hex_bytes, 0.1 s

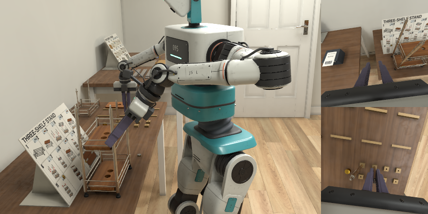R -218 647 1964, 0 100 0, 99 0 -11, 11. L -166 425 1008, -64 77 6, 10 0 100, 32. Base. Camera 729, -1 31 95, 100 4 0

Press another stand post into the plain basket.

7FB7F77BF800800800FFF800800800800800800BF3800800800
